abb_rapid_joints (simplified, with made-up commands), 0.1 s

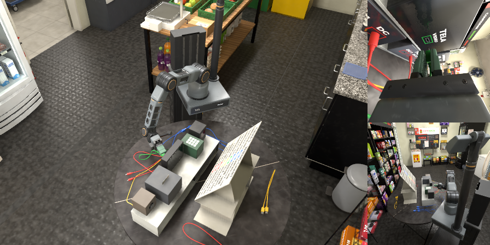R joints 62 65 92 105 81 -63, 462 -375 144, 98 19 -4, 5 -6 100, 12. Torso joints 520. Base. Camera 1545 -642 1535, -66 24 -72, 33 94 1
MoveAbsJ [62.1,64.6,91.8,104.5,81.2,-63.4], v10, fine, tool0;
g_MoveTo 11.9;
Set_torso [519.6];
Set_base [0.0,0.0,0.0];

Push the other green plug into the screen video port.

MoveAbsJ [60.1,65.2,92.9,109.1,81.8,-68.3], v200, fine, tool0;
g_MoveTo 0.0;
Set_base [-0.1,0.0,0.0];
